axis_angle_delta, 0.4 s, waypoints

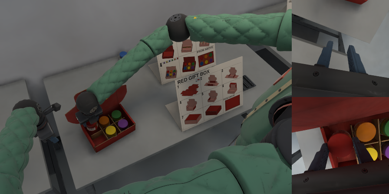R 758 245 120, 19 -7 -98, -31 -95 0, 52. L 774 423 217, -4 -13 -99, -95 31 0, 32. Base. Camera 227 562 1076, 34 -50 -80, -80 -60 4

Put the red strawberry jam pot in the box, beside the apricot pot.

right position: 0.0 -0.5 -0.8; gripper: 4.2
left position: 0.0 0.0 0.0
base: 0.0 0.0 0.0
